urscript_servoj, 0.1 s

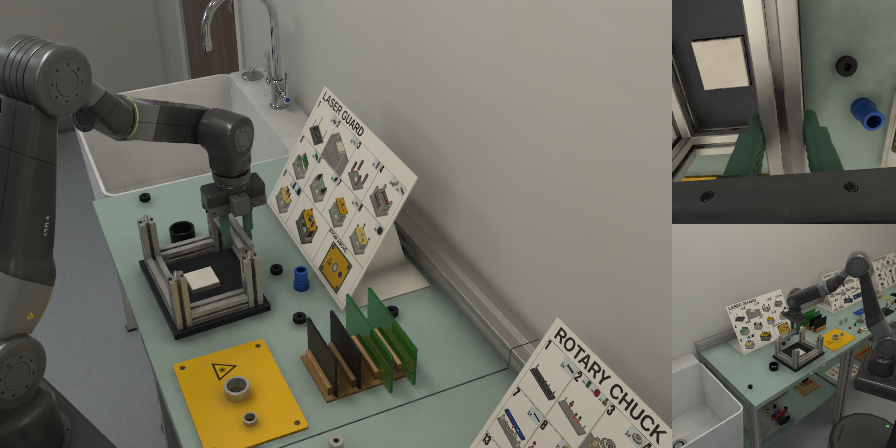R joints -11 34 83 0 63 -59, 563 30 1006, 0 0 -100, 94 -35 0, 30. Torso joints 477. Base. Camera -224 -1004 1923, 59 58 -57, 69 -72 -1
servoj([-0.1882, 0.5999, 1.4477, 0.0020, 1.0939, -1.0297])
rq_move(186)
set_torso([0.477])
set_base([0.000, 0.000, 0.0000])

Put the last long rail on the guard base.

servoj([-0.1869, 0.6234, 1.4718, 0.0026, 1.0482, -1.0316])
rq_move(255)
set_base([0.000, 0.000, 0.0001])
